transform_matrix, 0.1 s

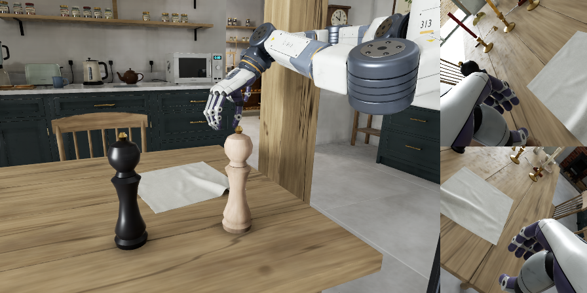R 488 -468 237, 0 1 -100, 94 33 0, 36, tips 15 21 125, 21 73 126, 4 71 125, -12 73 122, -27 74 109. L 596 -111 216, 0 0 -100, -98 -18 0, 36, tips 15 -21 125, 21 -73 126, 4 -71 125, -12 -72 122, -28 -76 109. Base. Camera 710 629 365, -13 -95 -27, -99 13 0
right matrix: -0.332 0.943 0.002 0.488 0.943 0.332 0.010 -0.468 0.009 0.005 -1.000 0.237; gripper: 0.036; thumb: 0.015 0.021 0.125; index: 0.021 0.073 0.126; middle: 0.004 0.071 0.125; ring: -0.012 0.073 0.122; little: -0.027 0.074 0.109
left matrix: 0.177 -0.984 -0.001 0.596 -0.984 -0.177 0.003 -0.111 -0.003 0.001 -1.000 0.216; gripper: 0.036; thumb: 0.015 -0.021 0.125; index: 0.021 -0.073 0.126; middle: 0.004 -0.071 0.125; ring: -0.012 -0.072 0.122; little: -0.028 -0.076 0.109
base: 0.000 0.000 0.000

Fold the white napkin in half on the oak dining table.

right matrix: -0.384 0.923 0.006 0.525 0.923 0.384 0.001 -0.460 -0.001 0.006 -1.000 0.194; gripper: 0.032; thumb: 0.015 0.022 0.124; index: 0.021 0.069 0.126; middle: 0.004 0.069 0.125; ring: -0.012 0.071 0.122; little: -0.027 0.072 0.109
left matrix: 0.223 -0.975 0.001 0.585 -0.975 -0.223 -0.002 -0.137 0.002 -0.001 -1.000 0.186; gripper: 0.032; thumb: 0.015 -0.022 0.124; index: 0.021 -0.069 0.126; middle: 0.004 -0.070 0.125; ring: -0.012 -0.070 0.122; little: -0.027 -0.073 0.109
